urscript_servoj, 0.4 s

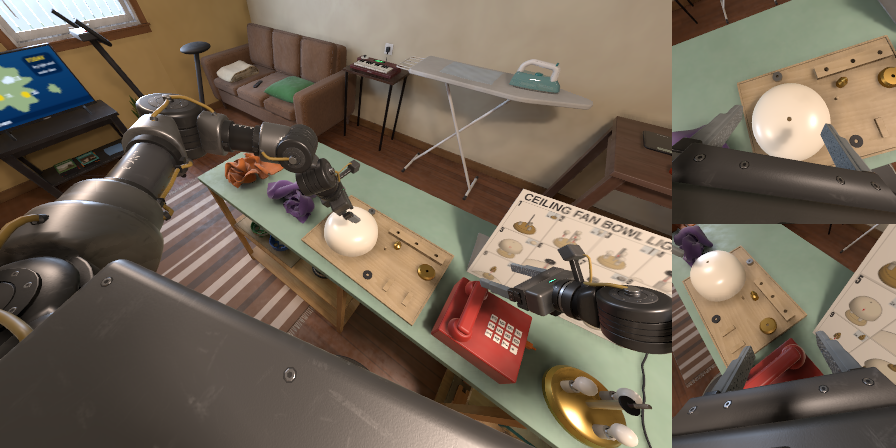R joints 93 66 -119 131 -23 -25 -91, 477 -257 201, 51 46 -73, 70 -71 4, 86. L joints 86 38 -101 112 -52 -31 -75, 578 168 179, 49 -25 -83, -71 -68 -21, 110. Torso joints 815. Base. Head 22 53. Camera 120 28 703, 56 22 -80, 37 -93 0
servoj([1.6149, 1.1563, -2.0688, 2.2861, -0.4093, -0.4337, -1.5868]) # right
rq_move(56) # right
servoj([1.4936, 0.6594, -1.7560, 1.9474, -0.9130, -0.5359, -1.3171]) # left
rq_move(1) # left
set_torso([0.815])
set_base([0.000, 0.000, 0.0000])
set_head([0.3812, 0.9207])

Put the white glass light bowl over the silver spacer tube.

servoj([1.6600, 0.6761, -2.0684, 2.1237, -0.6549, -0.4400, -1.3079]) # right
rq_move(1) # right
servoj([1.5442, 0.5975, -1.8568, 1.5740, -0.9700, -0.0450, -2.0382]) # left
rq_move(0) # left
set_torso([0.814])
set_base([0.000, 0.000, -0.0001])
